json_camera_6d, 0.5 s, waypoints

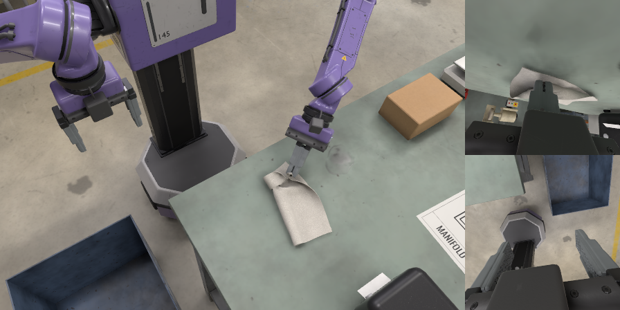R -218 -45 637, 0 54 84, -85 44 -28, 94. L 144 36 858, -34 89 30, 86 42 -28, 2. Camera 1665, 0 -54 -84
{"right": {"position": [-0.218, -0.045, 0.637], "rotation": [0.525, 0.716, -0.460, -0.851, 0.441, -0.285], "gripper": 0.094}, "left": {"position": [0.144, 0.036, 0.858], "rotation": [0.377, -0.167, 0.911, 0.861, 0.425, -0.279], "gripper": 0.002}}

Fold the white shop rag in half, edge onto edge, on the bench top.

{"right": {"position": [-0.218, -0.045, 0.637], "rotation": [0.525, 0.716, -0.460, -0.851, 0.441, -0.285], "gripper": 0.094}, "left": {"position": [0.144, 0.036, 0.858], "rotation": [0.378, -0.168, 0.911, 0.861, 0.425, -0.279], "gripper": 0.028}}
